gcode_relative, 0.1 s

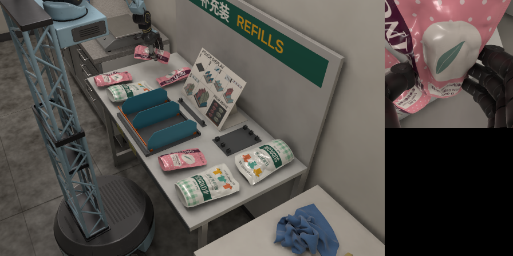R 685 404 123, 32 3 -95, 64 73 24, 63, tips 0 -52 176, 30 33 179, 0 35 179, -30 32 178. Camera -361 -1431 1301, 44 61 -66, 81 -59 0

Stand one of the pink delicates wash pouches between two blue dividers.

G91 G1 X-2.6 Y-0.6 Z3.3 A2.4 B2.0 C-6.7 S48.4
